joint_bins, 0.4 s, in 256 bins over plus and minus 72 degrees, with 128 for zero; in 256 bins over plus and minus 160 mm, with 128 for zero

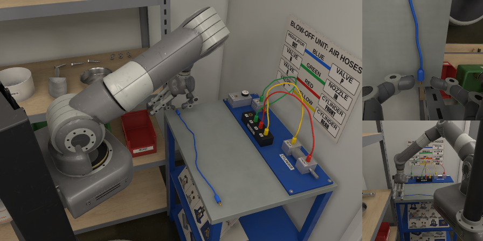R joints 16 63 52 98 141 -58 98, 579 227 39, -5 10 -99, -90 42 9, 27, tips 0 -26 157, 30 125 157, 0 24 160, -30 122 159. Torso joints 856. Base. Camera -124 -590 870, 51 58 -64, 75 -66 1

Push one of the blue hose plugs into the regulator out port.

126 134 125 125 123 132 127 45 128 128 128 128 128 128 128 128 128 128 128 128 128 128 128 128
